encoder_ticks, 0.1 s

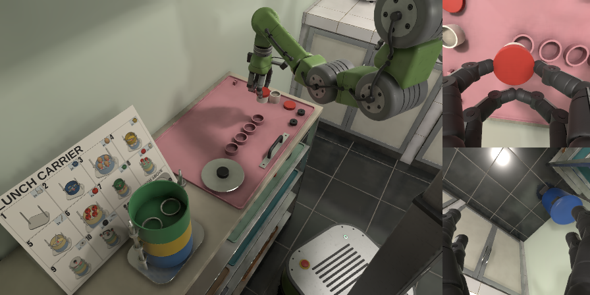R joints 32 -24 75 60 123 144 26, 409 -399 200, 0 1 -100, 42 91 0, 126, tips 18 -74 147, 18 74 147, -18 74 147, -18 -74 147. L joints -4 -3 57 48 137 124 84, 540 162 142, 2 0 -100, -55 84 -1, 42, tips 18 26 146, 18 -32 146, -18 -5 141, -18 6 140. Torso joints 844. Base. Camera -221 790 859, 59 -37 -72, -53 -85 0
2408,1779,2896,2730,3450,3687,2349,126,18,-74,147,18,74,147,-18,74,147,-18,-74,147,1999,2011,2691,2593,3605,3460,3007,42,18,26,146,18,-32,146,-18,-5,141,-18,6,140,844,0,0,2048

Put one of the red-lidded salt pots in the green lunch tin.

2407,1781,2894,2729,3450,3686,2351,126,18,-74,147,18,74,147,-18,74,147,-18,-74,147,2069,1918,2772,2646,3554,3534,2981,27,18,1,137,18,5,133,-18,7,134,-18,-6,134,844,0,0,2048
